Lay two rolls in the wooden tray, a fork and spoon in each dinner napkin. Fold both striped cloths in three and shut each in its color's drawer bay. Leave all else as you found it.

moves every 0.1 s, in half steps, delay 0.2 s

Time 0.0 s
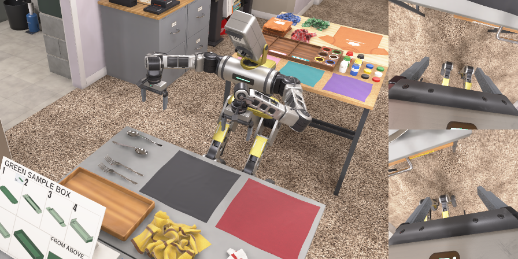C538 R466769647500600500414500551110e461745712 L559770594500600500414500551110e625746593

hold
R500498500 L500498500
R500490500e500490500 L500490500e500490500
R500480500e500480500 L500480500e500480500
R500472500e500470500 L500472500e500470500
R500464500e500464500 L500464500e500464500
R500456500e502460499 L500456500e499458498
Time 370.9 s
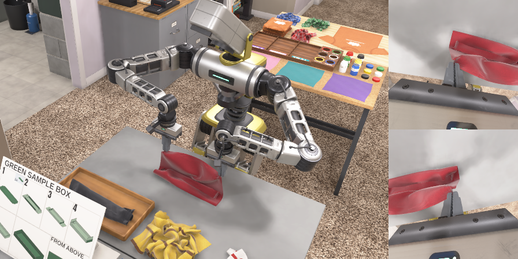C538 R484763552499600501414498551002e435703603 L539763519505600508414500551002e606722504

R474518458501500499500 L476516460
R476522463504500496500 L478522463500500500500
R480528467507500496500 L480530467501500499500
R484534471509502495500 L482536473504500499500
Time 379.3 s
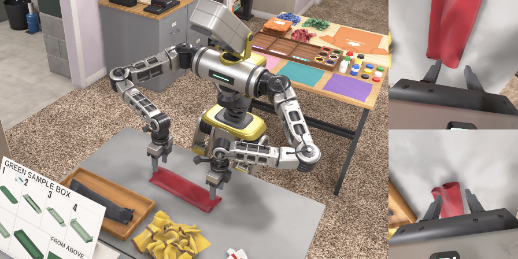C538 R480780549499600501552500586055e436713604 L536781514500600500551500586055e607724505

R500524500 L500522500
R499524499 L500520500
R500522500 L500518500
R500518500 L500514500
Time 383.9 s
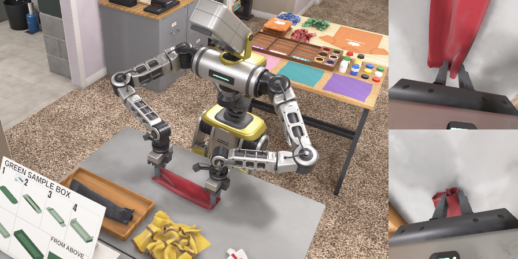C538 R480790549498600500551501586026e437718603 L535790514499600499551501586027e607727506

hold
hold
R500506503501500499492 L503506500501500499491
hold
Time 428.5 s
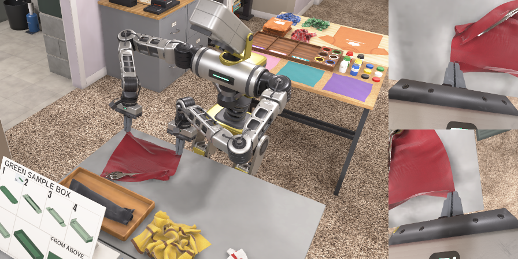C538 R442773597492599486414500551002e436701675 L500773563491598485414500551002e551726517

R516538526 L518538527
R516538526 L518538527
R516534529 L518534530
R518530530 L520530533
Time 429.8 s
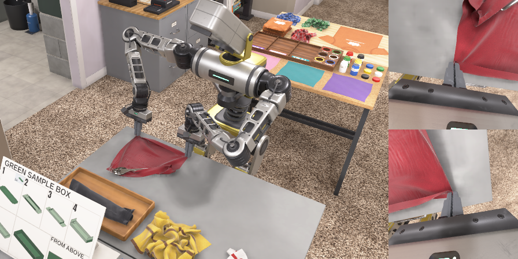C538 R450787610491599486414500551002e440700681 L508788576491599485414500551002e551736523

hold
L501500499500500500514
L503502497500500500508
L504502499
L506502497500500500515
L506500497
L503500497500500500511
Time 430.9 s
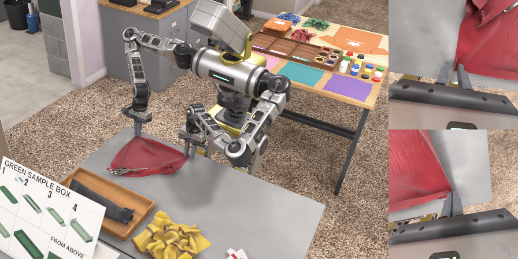C538 R450787610491599486414500551002e440700681 L510788575491599485414500551020e552736522

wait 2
L506484497500500500505
L509468492e499482487
L509454478503500497500
L504450463504500496500
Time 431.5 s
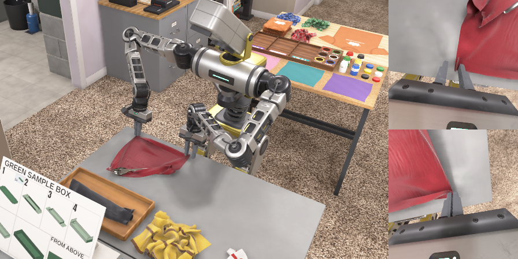C538 R450787610491599486414500551002e440701681 L511785575491598485414500551025e552734521

L492460447509500495500
L479474437510500493503
L469484433510500493500
L465490434510500493500
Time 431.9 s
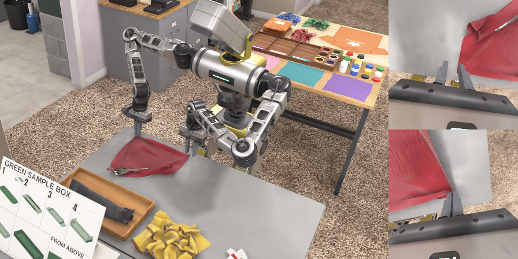C538 R450787610491599486414500551002e440701681 L509776564495599491414500551028e558728514

L462496434509500495500
L458500435506500497500
L454502439504500499500e494484497
L451502445504500499500e484482501
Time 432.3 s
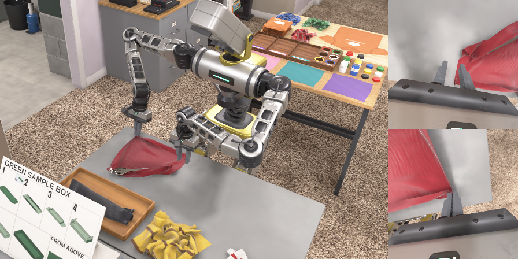C538 R450787610491599486414500551002e440701681 L501775549499600498414500551028e561725510

L456502456
L467502471501500499500
L483502485
hold
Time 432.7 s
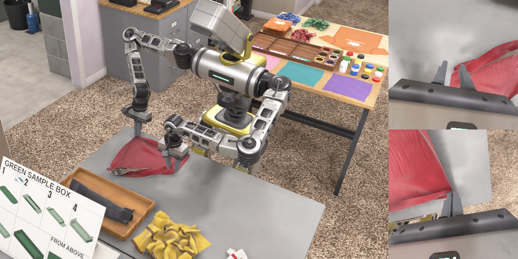C538 R450787610491599486414500551002e440701681 L492775540501600500414500551028e558722511

L500500500
hold
hold
L500500506500500500503
L500500514
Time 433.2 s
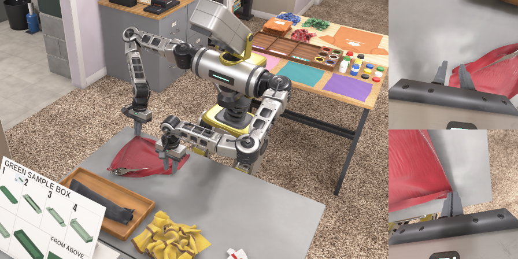C538 R450787610491599486414500551002e440701681 L491775539501600500414500551028e557722511

L497502523500500500495
L495506530500500500493
L495508532
L495510530
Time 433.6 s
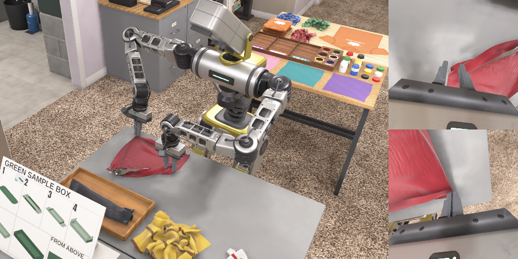C538 R450787610491599486414500551002e440701681 L490776544501600500414500551024e555723513

L496512528
L496514528
L496516528
L496518525500500500496
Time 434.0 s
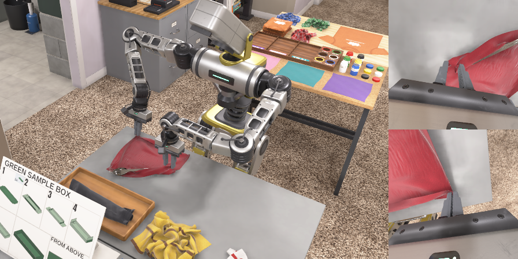C538 R450787610491599486414500551002e440701681 L489779550501600500414500551024e553725516

L498522521
L498524518
L498526513
L500528506
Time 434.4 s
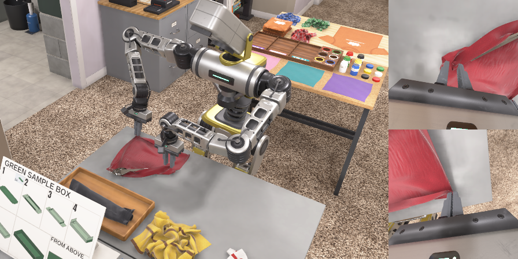C538 R450787610491599486414500551002e440701681 L489783555501600500414500551020e551728518

L501524501
L500518500
L500510500
hold
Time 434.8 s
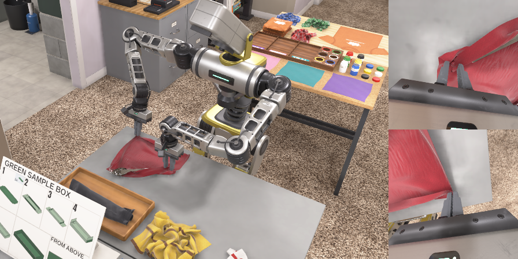C538 R450787610491599486414500551002e440701681 L489788556500600500414500551020e551731519

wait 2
L500500500500500500490
L500500500500500500490
L500500500500500500492
L500500500500500500495
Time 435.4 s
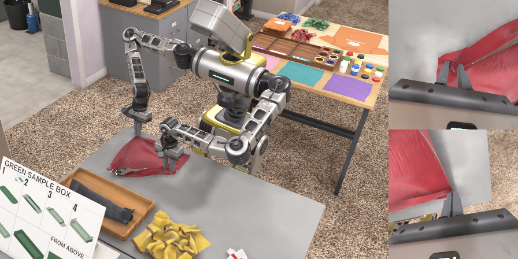C538 R450787610491599486414500551002e440701681 L489789556501600500414500551010e551731520

hold
hold
hold
hold
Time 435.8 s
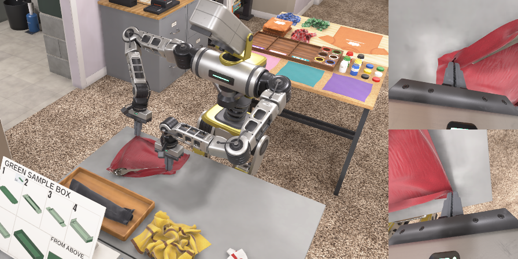C538 R450787610491599486414500551002e440701681 L489789556500600500414500551003e551731520

hold
hold
hold
hold
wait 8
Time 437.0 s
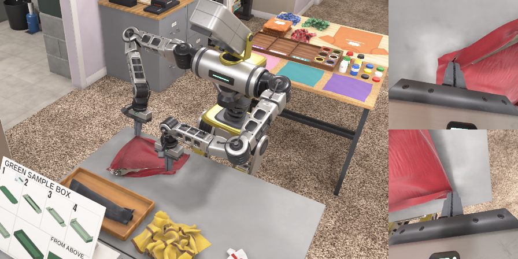C538 R450787610491599486414500551002e440701681 L489789556500600500414500551003e551731520

hold
hold
hold
hold
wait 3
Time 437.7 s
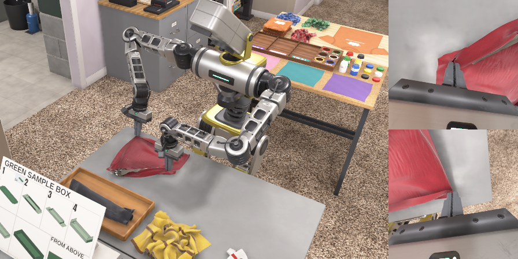C538 R450787610491599486414500551002e440701681 L489789556500600500414500551003e551731520

hold
hold
hold
hold
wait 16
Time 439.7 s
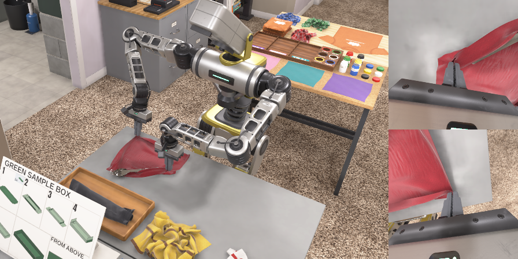C538 R450787610491599486414500551002e440701681 L489789556500600500414500551003e551731520

hold
hold
hold
hold
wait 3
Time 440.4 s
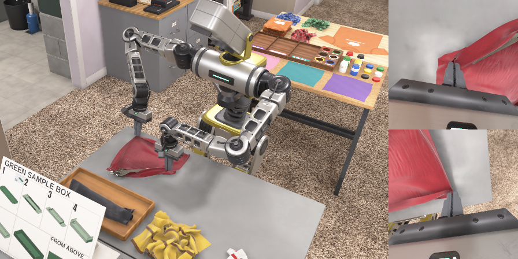C538 R450787610491599486414500551002e440701681 L489789556500600500414500551003e551731520

hold
L499494499
L499486496
L497480491
L498476486
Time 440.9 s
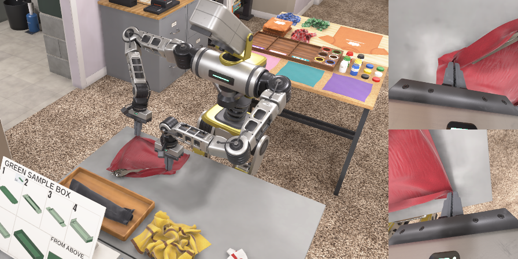C538 R450787610491599486414500551002e440701681 L489787555501600500414500551003e551730519

L496476482
L495478480
L494482479e502482490
L495484477
